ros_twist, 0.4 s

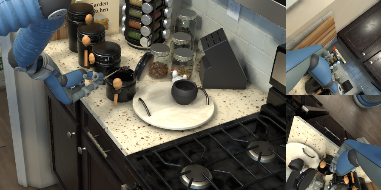R 731 10 1016, 98 16 -7, -9 9 -99, 0, tips 27 63 198, 30 84 200, 11 72 101, -19 69 90. L 702 307 1175, 74 -68 -2, -68 -73 -9, 154, tips 26 17 196, 37 -167 199, 7 -168 200, -22 -169 194. Camera 128 -1282 1891, 44 71 -55, 87 -50 5

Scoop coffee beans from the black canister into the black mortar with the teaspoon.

right_twist: {linear: {x: -0.021, y: -0.011, z: 0.010}, angular: {x: 0.02, y: -0.02, z: -0.03}}
right_gripper: {position: 0.000}
right_thumb: {thumb_x: 0.000, thumb_y: -0.002, thumb_z: 0.002}
right_index: {index_x: 0.000, index_y: 0.000, index_z: 0.000}
right_middle: {middle_x: 0.000, middle_y: 0.000, middle_z: 0.000}
right_ring: {ring_x: 0.000, ring_y: 0.000, ring_z: 0.000}
left_twist: {linear: {x: 0.000, y: 0.000, z: 0.000}, angular: {x: 0.00, y: 0.00, z: 0.00}}
left_gripper: {position: 0.154}
left_thumb: {thumb_x: 0.000, thumb_y: 0.000, thumb_z: 0.000}
left_index: {index_x: 0.000, index_y: 0.000, index_z: 0.000}
left_middle: {middle_x: 0.000, middle_y: 0.000, middle_z: 0.000}
left_ring: {ring_x: 0.000, ring_y: 0.000, ring_z: 0.000}
